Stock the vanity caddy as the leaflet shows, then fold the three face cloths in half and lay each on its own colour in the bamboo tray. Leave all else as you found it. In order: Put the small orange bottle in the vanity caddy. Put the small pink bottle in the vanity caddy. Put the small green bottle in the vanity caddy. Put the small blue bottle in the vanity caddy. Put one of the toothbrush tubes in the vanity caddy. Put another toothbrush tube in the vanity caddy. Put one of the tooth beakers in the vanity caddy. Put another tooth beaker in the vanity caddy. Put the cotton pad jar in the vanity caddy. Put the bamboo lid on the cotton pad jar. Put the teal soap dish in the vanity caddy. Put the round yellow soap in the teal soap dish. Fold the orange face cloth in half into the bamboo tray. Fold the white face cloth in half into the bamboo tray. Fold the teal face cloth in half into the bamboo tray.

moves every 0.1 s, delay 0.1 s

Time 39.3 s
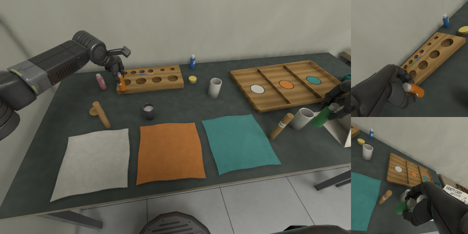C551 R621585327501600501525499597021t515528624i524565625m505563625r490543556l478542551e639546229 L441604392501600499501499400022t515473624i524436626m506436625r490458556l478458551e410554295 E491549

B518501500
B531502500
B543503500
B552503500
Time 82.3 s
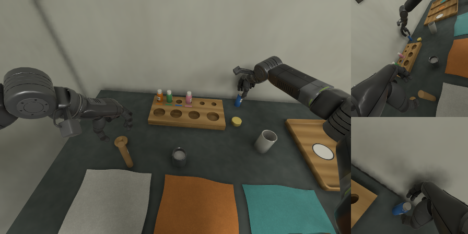C548 R589625406501600500510500600044t515517624i523576625m506576625r490540566l479539560e607565306 L461590320500600497429498430052t515487625i524420625m506420625r490460566l479461559e378552260 E489546

R500511499
hold
R499501499
R499499499
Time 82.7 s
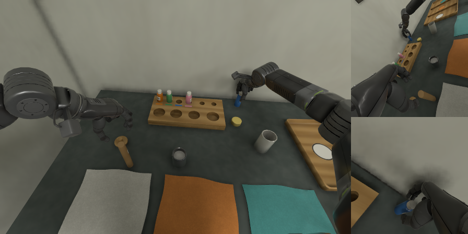C548 R589628406501600500510500600044t515517624i523576625m506576625r490540566l479539560e606566306 L461590320500600498429498430052t515487625i524420625m506420625r490460566l479461559e378552260 E489546

hold
hold
hold
R499498499
R498498499
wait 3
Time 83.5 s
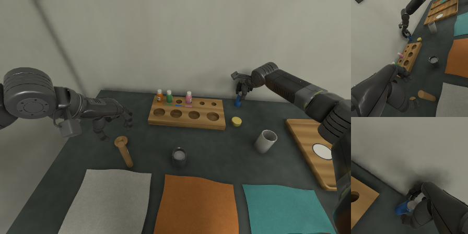C548 R588628406501600500510500600044t515517624i523576625m506576625r490540566l479539560e606566307 L461590320500600497429498430052t515487625i524420625m506420625r490460566l479461559e378552260 E489546

Rt500505500i500496500m500495500
hold
Ri500496500m500495500
Rt500504500i500496500m500495500
Ri500496500m500495500
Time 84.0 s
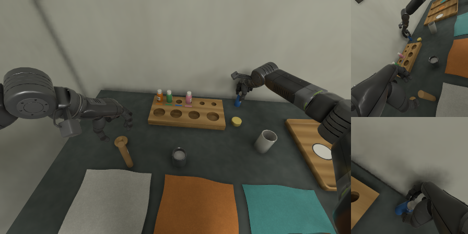C548 R588628406501600500510500600034t515522624i523572625m506571625r490540566l479539560e606566307 L461590320500600497429498430052t515487625i524420625m506420625r490460566l479461559e378552260 E489546

Rt500503500i500496500m500495500
Rt500503500i500496500m500495500
Rt500504500i500496500m500495500
Rt500499500i500496500m501500500
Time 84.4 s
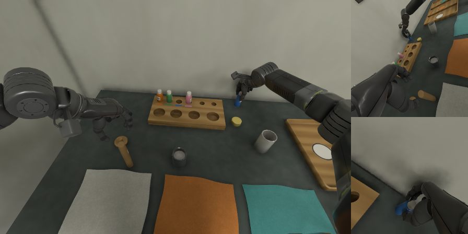C548 R588628406501600500510500600027t515525624i523567625m506565626r490540566l479539560e606566307 L461590320500600497429498430052t515487625i524420625m506420625r490460566l479461559e378552260 E489546

Ri500496500
Ri500496500m500501499
Rt500501500i500501500m500499500
Rt500509499i500499500m499496499r500500499l500500499
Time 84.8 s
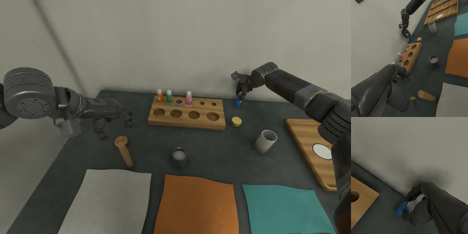C548 R588628406501600500510500600026t515523624i524563625m507566625r490540566l479539560e606566307 L461590320500600497429498430052t515487625i524420625m506420625r490460566l479461559e378552260 E489546

Rt501513497i499497498m500494498r500500497l500500497
Rt500510498l501500497
R500493498t501512497i499494498m500493497r500500497
R500483498m499492497r500500497l501501498
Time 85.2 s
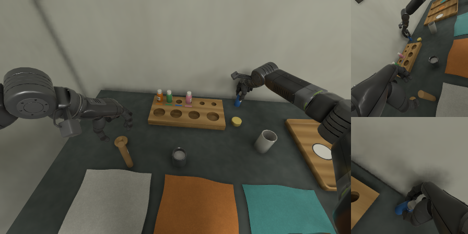C548 R588628406501600500510500600023t515526624i523564624m507565625r490540563l479539557e606566306 L461590320500600497429498430052t515487625i524420625m506420625r490460566l479461559e378552260 E489546

R499471496t501513497i499493499l500500498
R497461493r500500497l500500498
R489460491500499500500t500514496r500500497l500500498e509482497
R477463492500498500500t500515496l500501498
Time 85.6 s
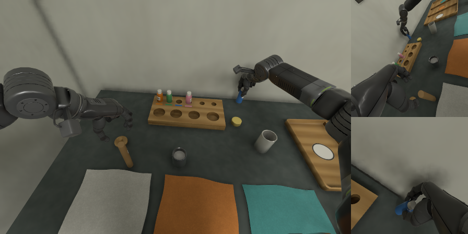C548 R588616404501600501510499600023t516526624i523563625m506564625r490540560l479540555e610561305 L461590320500600497429498430052t515487625i524420625m506420625r490460566l479461559e377552260 E489546

R466471493500497500500t500516496i499493498m500492497r500501497l500501498
R459476495500497500500l500501498
R457481496500497500500t501516496m500491497
R455484497500497500500r500501499l500501499
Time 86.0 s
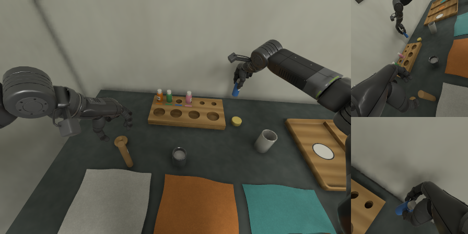C548 R574605402501600501506499600022t515526624i523563625m506564625r490541557l478541552e607557307 L461590320500600498429498430052t515487625i524420625m506420625r490460566l479461559e378552260 E489546

R456487498t501517495i499492497l500501499
R456490499499498500500r500501499e479495515
R456491499499498500500t501518495r500501499e477494515
R456490499500497500500m500490496r500502499
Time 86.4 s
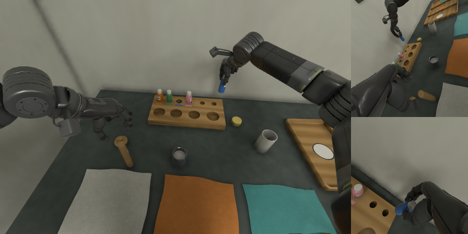C548 R556600401501600500503500600022t515526624i523563625m506564625r490542556l478542551e599555313 L461590319500600497429498430052t515487625i524420625m506420625r490460566l479461559e378551260 E489546

R455490499
R455493499500498500500
R455495500500498500500
R454496501501497500500
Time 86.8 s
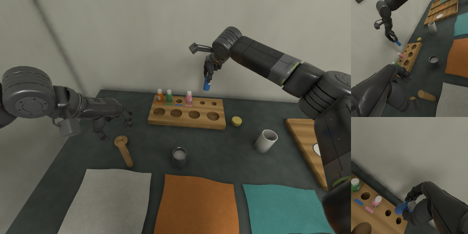C548 R537598401501600500500500600022t515526624i523563625m506564625r490543556l478542551e587555319 L461590319500600497429498430052t515487625i524420625m506420625r490460566l479461559e378551260 E489546

R456499502e466497511
R456503503500498500500e463498510
R459510504500498500500e464503509
R465522504500497500500e467510506
